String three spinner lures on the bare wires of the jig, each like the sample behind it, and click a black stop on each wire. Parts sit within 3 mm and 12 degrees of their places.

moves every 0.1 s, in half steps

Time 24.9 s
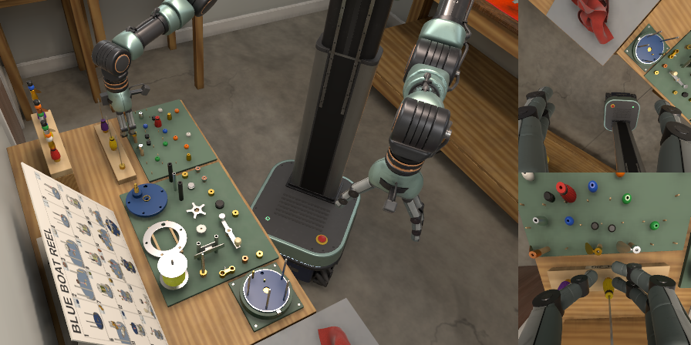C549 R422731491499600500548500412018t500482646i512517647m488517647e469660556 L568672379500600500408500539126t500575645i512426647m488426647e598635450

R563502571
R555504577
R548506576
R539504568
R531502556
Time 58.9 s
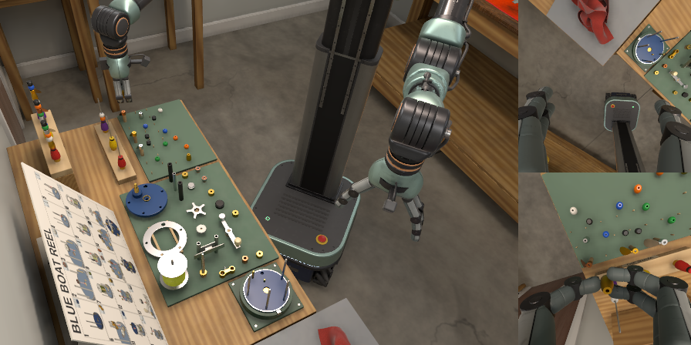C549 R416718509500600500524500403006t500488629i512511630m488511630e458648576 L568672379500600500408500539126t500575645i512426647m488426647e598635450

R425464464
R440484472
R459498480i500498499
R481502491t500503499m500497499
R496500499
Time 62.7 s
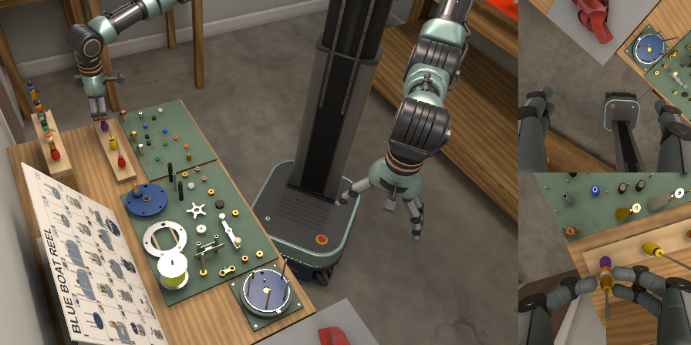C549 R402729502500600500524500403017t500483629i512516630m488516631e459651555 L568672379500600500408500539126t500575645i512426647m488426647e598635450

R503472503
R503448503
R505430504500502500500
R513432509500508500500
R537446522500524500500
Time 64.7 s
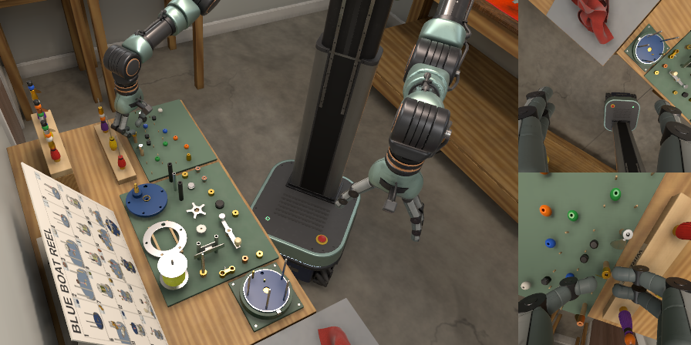C549 R425737495500600500445500416017t500483629i512516630m488516631e471662559 L568672379500600500408500539126t500575645i512426647m488426647e598635450

R504512501
R504528501
R502528501
R500520500
R502510501
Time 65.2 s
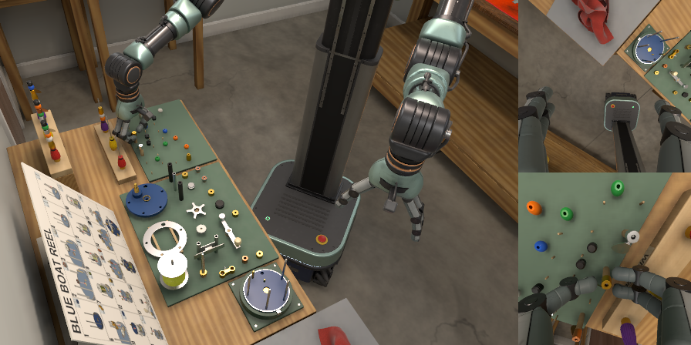C549 R425744495500600500445500416017t500483629i512516630m488516631e472662556 L568672379500600500408500539126t500575645i512426647m488426647e598635450

hold
hold
Rt500505500i500496500m500496500
Ri500495500m500495500
Rt500505500m500495500
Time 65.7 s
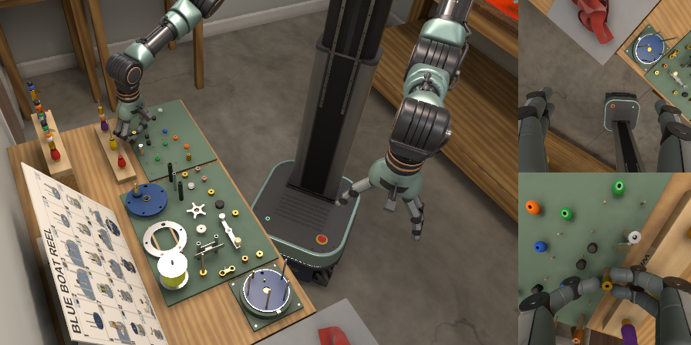C549 R425744495500600500445500416009t500487629i512513630m488513631e473662556 L568672379500600500408500539126t500575645i512426647m488426647e598635450

Rt500504500i500495500m500495500
Ri500495500m500495500
Rt500503500i500495500m500495500
Rt500499500i500498500m500495500
Rt500500499m500499499
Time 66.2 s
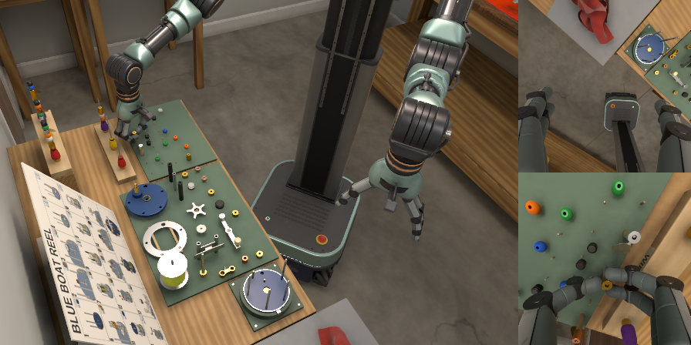C549 R425744495500600500445500416003t500488630i512508631m488508632e473662556 L568672379500600500408500539126t500575645i512426647m488426647e598635450

Rt500502498i500499499m500498498
Rt500503498m500499498
Ri500498499m500498499
R503494500t500503499
R503476500m500497499
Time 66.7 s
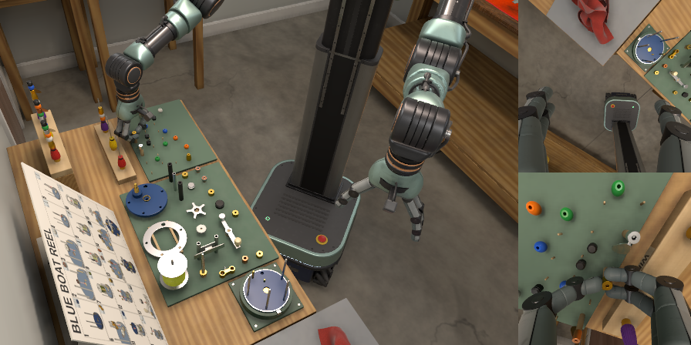C549 R425743495500600500445500416001t500490629i512508630m488508631e473662556 L568672379500600500408500539126t500575645i512426647m488426647e598635450

R502454501
R499430504i500498499
R496412507
R486404517t500503499
R472406526m500496498
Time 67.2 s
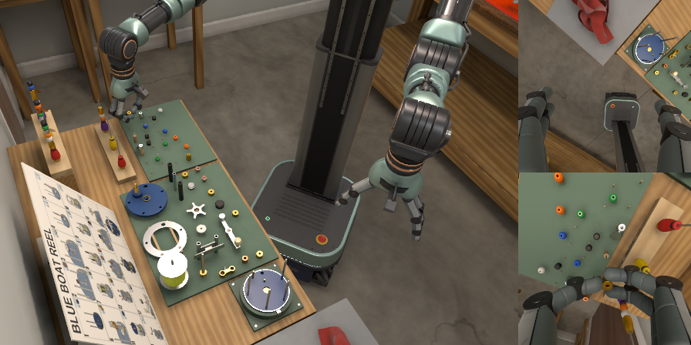C549 R423723497499600500445500416001t500490629i512507630m488508631e467658564 L568672379500600500408500539126t500575645i512426647m488426647e598635450

R454422532
R440440533
R431468522
R428486509
R445500500
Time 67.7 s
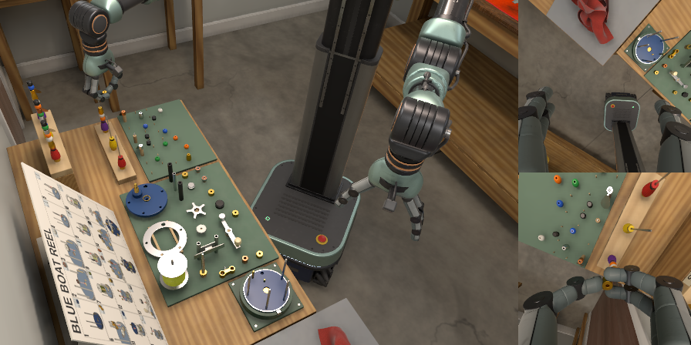C549 R406713503500600500445500416000t500490629i512507630m488508631e457649566 L568672379500600500408500539126t500575645i512426647m488426647e598635450

R463504497
R483504498
R496502502
hold
hold
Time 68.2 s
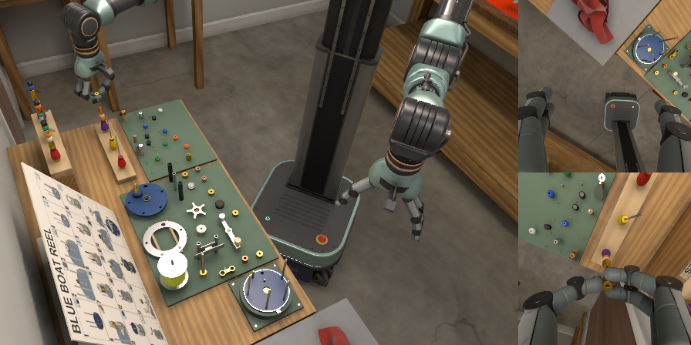C549 R402715502500600500445500416000t500490629i512507630m488508631e456648561 L568672379500600500408500539126t500575645i512426647m488426647e598635450

R503496500
hold
hold
hold
R503500503
R503502503
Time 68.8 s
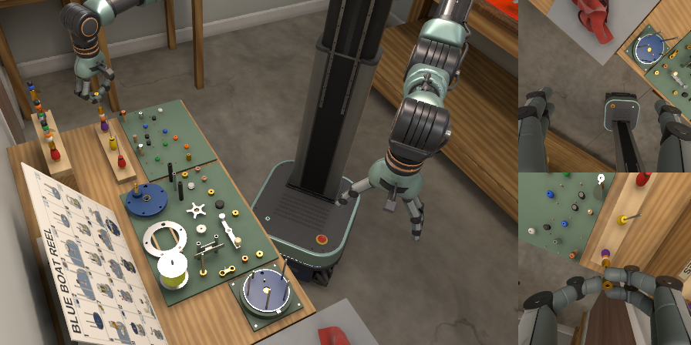C549 R402715502500600500445500416000t500490629i512507630m488508631e456648561 L568672379500600500408500539126t500575645i512426647m488426647e598635450

R504504501
R503502500
R503504500
R504506501
R504506501
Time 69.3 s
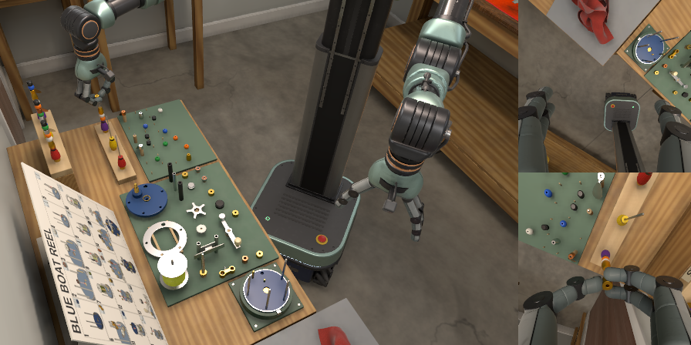C549 R402717502500600500445500416000t500490629i512507630m488508631e456649560 L568672379500600500408500539126t500575645i512426647m488426647e598635450

hold
hold
R503496503
R503498503
R503512503
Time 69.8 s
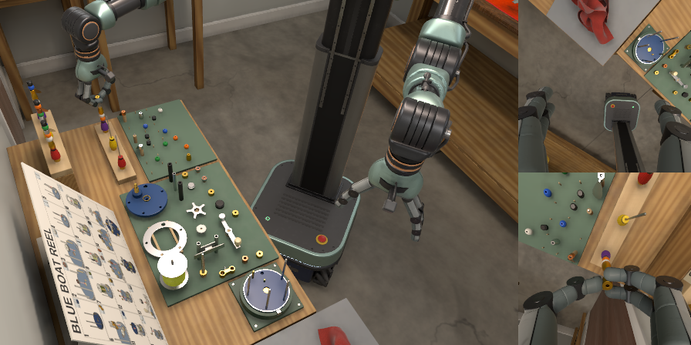C549 R402717502500600500445500416000t500490629i512507630m488508631e457649560 L568672379500600500408500539126t500575645i512426647m488426647e598635450

R504526501
R503528500
R502522501i500499500m500497498
R503512503t500501499i500499500m500499499
Rt500499500i500501500m500501500
